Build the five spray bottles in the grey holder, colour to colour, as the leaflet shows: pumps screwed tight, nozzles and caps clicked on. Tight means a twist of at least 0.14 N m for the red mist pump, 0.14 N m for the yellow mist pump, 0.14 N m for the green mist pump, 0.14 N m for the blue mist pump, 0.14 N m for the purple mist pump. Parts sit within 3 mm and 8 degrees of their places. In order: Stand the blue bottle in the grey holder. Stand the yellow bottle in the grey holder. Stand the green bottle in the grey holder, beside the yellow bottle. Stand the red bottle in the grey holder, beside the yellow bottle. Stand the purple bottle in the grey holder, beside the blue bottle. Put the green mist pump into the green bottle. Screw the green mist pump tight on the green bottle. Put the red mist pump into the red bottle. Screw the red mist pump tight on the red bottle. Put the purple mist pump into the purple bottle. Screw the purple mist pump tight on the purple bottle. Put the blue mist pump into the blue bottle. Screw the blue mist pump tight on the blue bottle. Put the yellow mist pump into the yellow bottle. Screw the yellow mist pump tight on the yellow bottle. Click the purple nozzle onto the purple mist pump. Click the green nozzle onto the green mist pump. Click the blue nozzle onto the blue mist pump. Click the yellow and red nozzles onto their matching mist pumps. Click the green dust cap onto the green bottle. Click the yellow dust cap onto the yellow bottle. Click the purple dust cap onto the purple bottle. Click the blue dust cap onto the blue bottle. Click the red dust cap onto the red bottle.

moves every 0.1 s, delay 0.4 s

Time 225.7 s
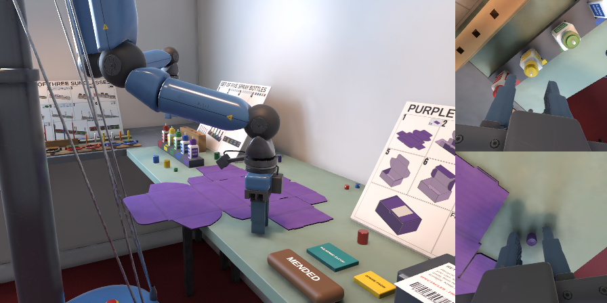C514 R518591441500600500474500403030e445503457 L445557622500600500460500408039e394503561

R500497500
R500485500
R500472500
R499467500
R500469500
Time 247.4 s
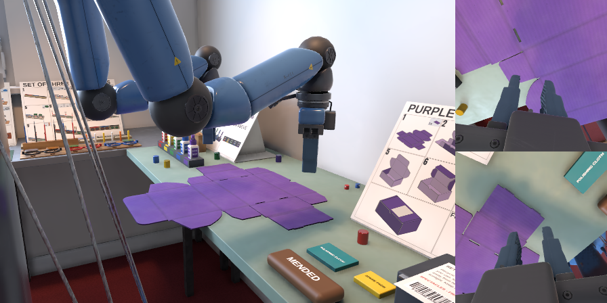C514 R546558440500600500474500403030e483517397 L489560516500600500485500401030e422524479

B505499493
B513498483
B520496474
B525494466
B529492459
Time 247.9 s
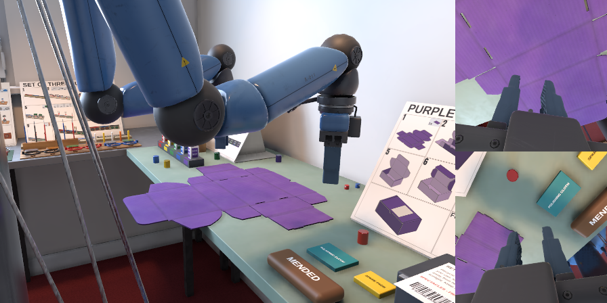C514 R551558426500600500471500404030e488517381 L497559503500600500482500402030e430524466

B532491455
B533492455
B531493456
B528494460
B524494466
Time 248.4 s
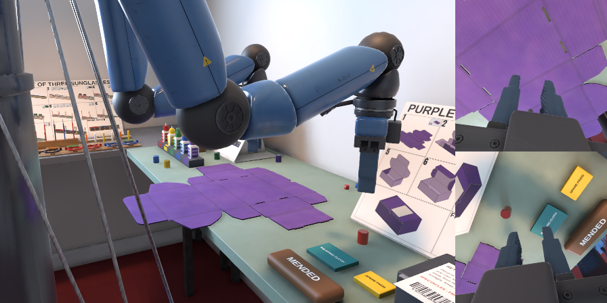C514 R566558411499600500459500409030e496517375 L522560494500600500470500405030e448524466

B518496474
B512497483
hold
hold
hold
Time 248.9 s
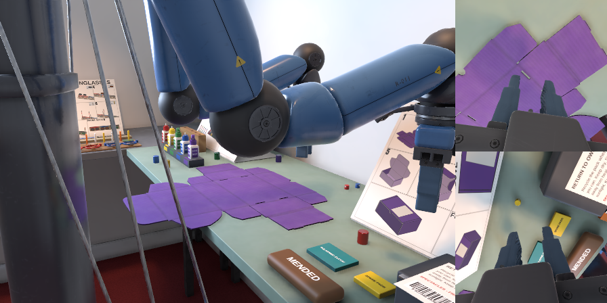C514 R581558390499600500446499416030e507517365 L550560479500600500456500410030e474524462

hold
hold
hold
hold
hold
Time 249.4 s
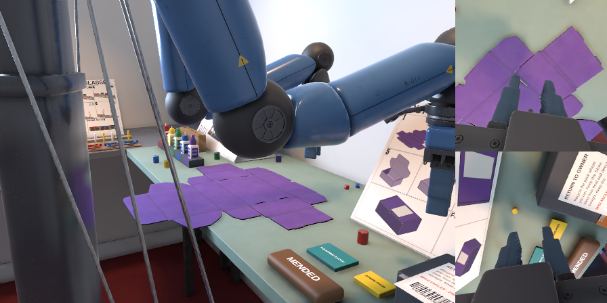C514 R582558388500600500444500417030e509517363 L553559477500600500454500411030e479524461

hold
L513504512498493495538
L528508525496486490500
L535510532495479486500
L537510534496474482500
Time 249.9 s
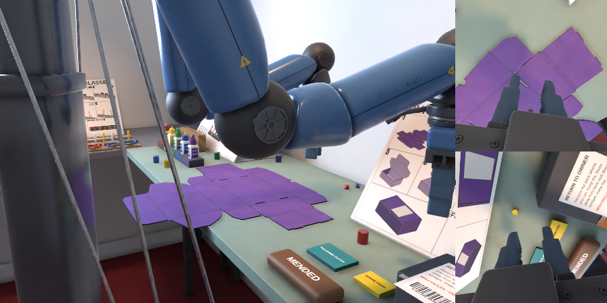C514 R583558388499600500444500417030e509517363 L553560477500600500454500411030e479524461

L537509535498472480500
L537509536500470481500
L537510538501469486500
L536511539501470492500
L531514535501476496500
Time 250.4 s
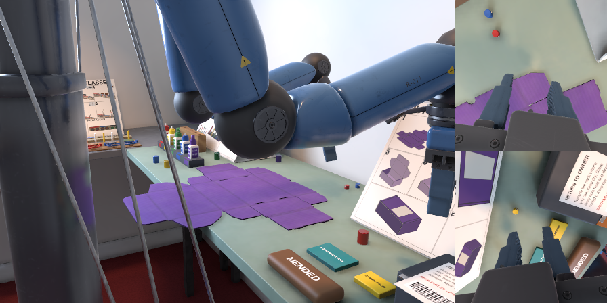C514 R583558388499600500444500417030e509517363 L570564492525597497488500401054e483524463

L524515527501484498500
L513510515501491500500
hold
hold
hold
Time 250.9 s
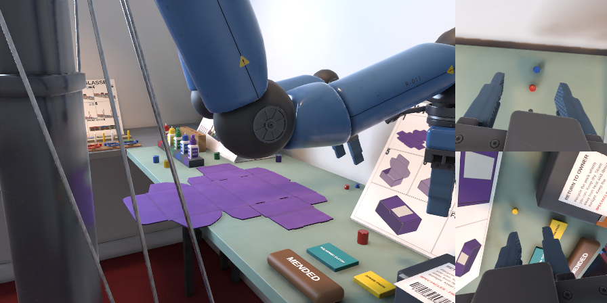C514 R583558388500600500444500417030e509517363 L589571511539591515538499408068e492522468

hold
hold
hold
L500500501
hold
